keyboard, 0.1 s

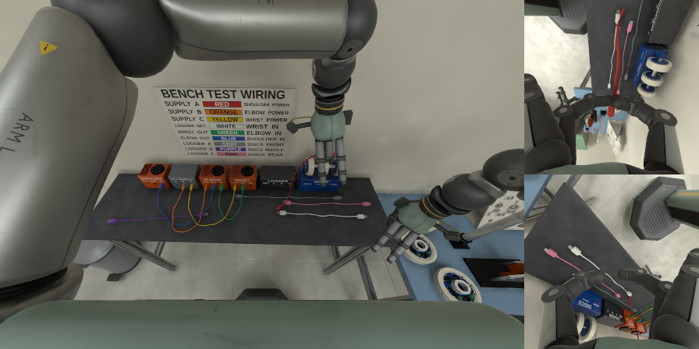R 397 542 216, -16 99 5, -59 -6 -80, 15, tips 0 -17 129, 23 103 129, 0 15 130, -23 103 129. L 174 357 353, 18 98 -6, 2 5 100, 0, tips 0 11 128, 23 -102 130, 0 -6 130, -23 -103 129. Base. Head 0 51. Camera 707, 0 78 63, 100 0 0

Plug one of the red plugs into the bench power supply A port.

R> x1
